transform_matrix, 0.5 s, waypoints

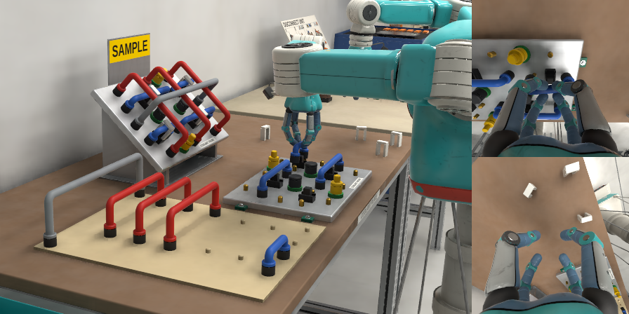R 372 -400 145, 0 0 -100, -23 97 0, 45, tips 0 -29 123, 29 0 123, 0 30 123, -30 0 123. L 421 -101 72, 1 1 -100, 71 -70 0, 13, tips 0 12 122, 14 0 122, 0 -14 122, -14 0 123. Base. Camera -67 1396 477, 38 -88 -27, -91 -41 3
right matrix: -0.974 -0.227 0.001 0.372 -0.227 0.974 -0.002 -0.400 -0.001 -0.003 -1.000 0.145; gripper: 0.045; thumb: 0.000 -0.029 0.123; index: 0.029 0.000 0.123; middle: 0.000 0.030 0.123; ring: -0.030 0.000 0.123
left matrix: 0.701 0.714 0.007 0.421 0.714 -0.701 0.007 -0.101 0.009 0.000 -1.000 0.072; gripper: 0.013; thumb: 0.000 0.012 0.122; index: 0.014 0.000 0.122; middle: 0.000 -0.014 0.122; ring: -0.014 0.000 0.123
base: 0.000 0.000 0.000

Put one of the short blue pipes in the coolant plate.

right thumb: 0.000 -0.028 0.123; ring: -0.029 0.000 0.123
left matrix: 0.705 0.708 -0.026 0.421 0.702 -0.703 -0.109 -0.100 -0.096 0.059 -0.994 0.069; gripper: 0.000; thumb: 0.000 -0.004 0.113; index: -0.012 -0.001 0.104; middle: -0.002 0.013 0.103; ring: 0.015 -0.001 0.102
